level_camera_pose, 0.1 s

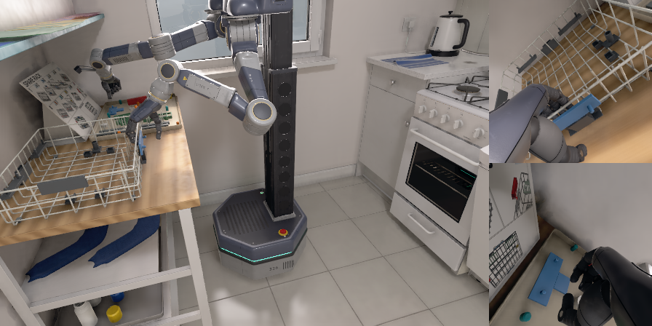R -682 426 1445, 0 100 0, -24 0 97, 9, tips 18 30 106, 18 64 107, 6 44 74, -10 40 66, -21 39 60. L -347 406 909, 0 100 -1, 97 0 25, 54, tips 15 -14 124, 21 -85 126, 4 -81 126, -12 -82 122, -27 -89 108. Base. Camera 1328, -3 50 87, 100 6 0
R330607611500600500476500597009t500500500i500500500m500500500r500500500l500500500 L413601477500600499597500525054t500500500i500500500m500500500r500500500l500500500 B500500500

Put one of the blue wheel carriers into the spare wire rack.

R330606611500600500476500597009m500500499 L416602478501600500596499526048i500508500m501502500r500503500l498513502
